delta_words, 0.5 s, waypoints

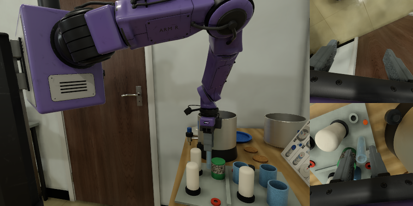R 195 297 652, -1 100 0, 45 0 89, 32. L -344 86 1055, 0 100 0, -63 0 77, 94. Base. Camera 398, -1 17 98, 100 6 0

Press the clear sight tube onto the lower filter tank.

R down 4 tipaway 0 close 17 L up 1 tipaway 0 B501500500
